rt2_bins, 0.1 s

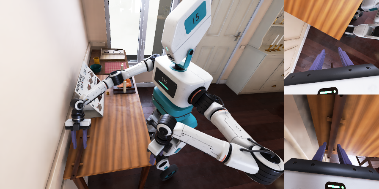R 668 -17 51, 18 44 -88, -92 39 0, 45. L 340 280 178, 0 0 -100, -94 -33 0, 55. Base. Camera 601 499 837, -41 -65 -64, -88 47 9

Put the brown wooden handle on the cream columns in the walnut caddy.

0 128 128 121 128 128 128 165 128 128 128 128 128 128 145 128 128 128
